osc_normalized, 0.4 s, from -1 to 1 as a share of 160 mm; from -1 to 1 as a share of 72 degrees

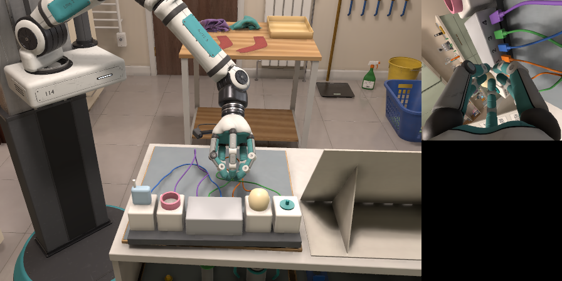R 744 149 974, 57 -55 -61, 53 81 -24, 20, tips 0 -18 147, 17 -6 147, 10 15 146, -11 15 146, -17 -6 147. Base. Camera 1299 -414 1560, -64 56 -53, 67 75 0

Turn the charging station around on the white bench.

[0.035, -0.072, 0.213, 0.076, -0.015, -0.111, 0.65, 0.000, -0.012, -0.003, 0.015, -0.004, 0.000, 0.011, 0.013, 0.000, -0.006, 0.008, -0.002, -0.010, -0.002, 0.000, 0.000, 0.000, 0.000]
